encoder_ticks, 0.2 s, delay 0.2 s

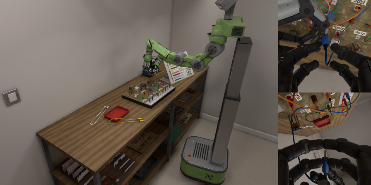R joints -2 22 22 57 95 -101 -115, 632 44 207, 15 89 -42, -90 30 31, 0, tips 18 -7 129, 18 4 129, -18 12 130, -18 -11 130. L joints -14 34 48 31 48 -130 -31, 665 47 257, 15 -5 -99, 5 100 -5, 19, tips 18 17 147, 18 -18 147, -18 -18 147, -18 18 147. Torso joints 826. Base. Camera 45 1688 921, 35 -81 -47, -92 -39 0
2026,2294,2294,2692,3124,900,740,0,18,-7,129,18,4,129,-18,12,130,-18,-11,130,1887,2434,2590,2401,2595,566,1696,19,18,17,147,18,-18,147,-18,-18,147,-18,18,147,826,0,0,2048

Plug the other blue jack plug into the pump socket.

2026,2294,2294,2692,3124,900,741,0,18,-2,126,18,-7,123,-18,1,124,-18,0,123,1887,2434,2591,2401,2595,565,1696,5,18,10,147,18,-11,147,-18,-11,146,-18,11,147,826,0,0,2048
